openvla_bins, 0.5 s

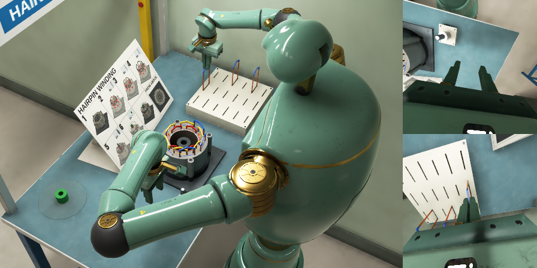R 20 -266 1819, -1 67 74, -88 -36 31, 2. L -135 169 1341, -1 67 74, -49 65 -59, 44. Base. Camera 1334, 2 -67 -74

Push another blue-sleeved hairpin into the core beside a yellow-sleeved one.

129 100 96 128 128 128 1 128 128 128 128 128 128 102 128 128 128
